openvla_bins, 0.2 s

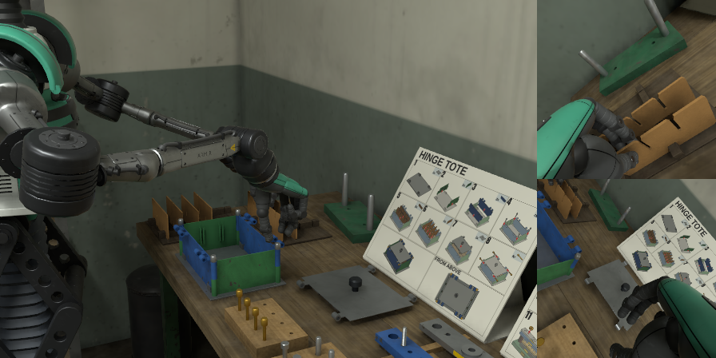R 16 97 1210, 0 95 31, 65 -23 72, 31, tips 15 24 124, 24 70 125, 6 70 125, -10 40 66, -22 39 60. L -11 76 1743, 5 94 33, -91 18 -37, 0, tips 15 -41 124, 23 -54 125, 6 -54 125, -10 -40 61, -21 -40 55. Base. Camera 664, 0 -95 -31

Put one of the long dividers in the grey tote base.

128 128 128 128 128 128 83 128 128 128 128 128 128 128 128 128 128 128 128 128 128 128 128 113 123 128 128 128 0 128 128 128 128 129 128 128 128 128 128 128 127 128 128 127 128 128 128
